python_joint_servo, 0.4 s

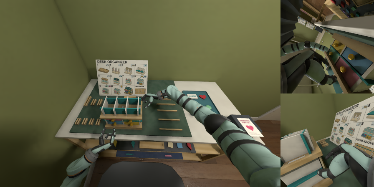R joints 54 26 -49 56 143 -73 3, 493 0 917, -63 59 -50, 69 73 0, 22, tips 13 15 104, 13 63 105, 5 37 62. L joints -33 12 -7 117 -65 50 -51, 312 182 921, 96 -4 26, 3 100 1, 23, tips 13 -15 105, 13 -64 106, 5 -37 62. Torso joints 300. Base. Camera 111 3 1429, 69 3 -73, 4 -100 0
right.servo_j([0.942, 0.448, -0.855, 0.969, 2.493, -1.275, 0.046])
right.gripper.move(0.022)
right.move_thumb(0.013, 0.015, 0.104)
right.move_index(0.013, 0.063, 0.105)
right.move_middle(0.005, 0.037, 0.062)
left.servo_j([-0.569, 0.218, -0.121, 2.043, -1.129, 0.879, -0.898])
left.gripper.move(0.023)
left.move_thumb(0.013, -0.015, 0.105)
left.move_index(0.013, -0.064, 0.106)
left.move_middle(0.005, -0.037, 0.062)
torso.move(0.300)
base.move(0.000, 0.000, 0.000)

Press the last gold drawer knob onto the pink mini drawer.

right.servo_j([0.952, 0.523, -0.844, 1.036, 2.443, -1.277, 0.021])
right.move_index(0.013, 0.064, 0.105)
right.move_middle(0.005, 0.037, 0.061)
left.move_thumb(0.013, -0.014, 0.105)
